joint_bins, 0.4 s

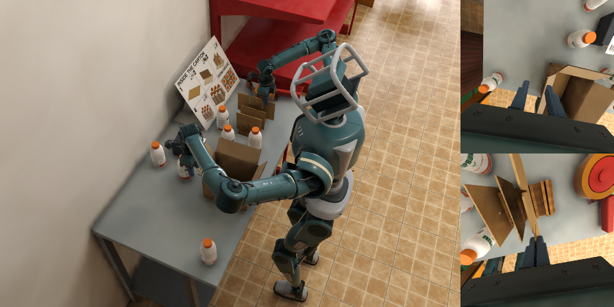R joints 112 69 -121 118 95 -81 48, 370 -315 1022, -9 -1 -100, -3 -100 2, 2. L joints 124 50 -117 98 -69 88 42, 465 267 1153, 0 0 -100, 0 -100 0, 33. Torso joints 481. Base. Camera -48 1089 2432, 25 -58 -78, -92 -39 -1

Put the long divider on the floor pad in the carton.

134 129 133 130 134 119 128 1 128 128 128 128 128 128 128 76 128 128 128 128
